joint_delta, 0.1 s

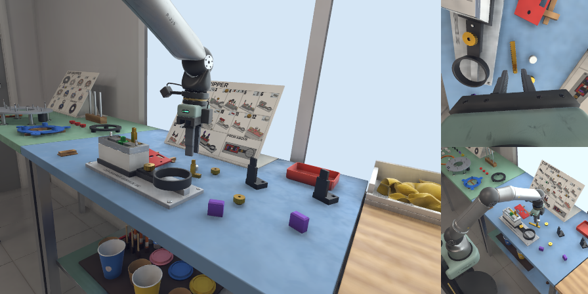R joints 38 37 31 91 -21 58 -111, 573 -160 76, -1 1 -100, 94 35 0, 28. Torso joints 475. Base. Camera 116 -573 246, 79 56 -25, 59 -80 8

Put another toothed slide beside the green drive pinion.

R500505498497494495495500
